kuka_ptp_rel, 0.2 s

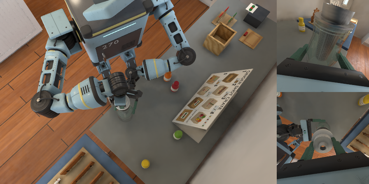R joints 103 36 -76 115 -84 103 -164, 391 -134 264, -1 0 -100, 90 -43 -1, 56. L joints 77 11 -109 112 -16 -67 93, 392 -131 100, 72 -60 -34, -64 -77 0, 93. Torso joints 494. Base. Camera 720 -220 1219, -32 17 -93, 47 88 0

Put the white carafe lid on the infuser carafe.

R: PTP_REL {A1 -0.31, A2 -0.09, A3 -0.22, A4 -0.12, A5 -0.43, A6 -0.24, A7 -0.12}
R: GRIP(46.3)
L: GRIP(84.1)
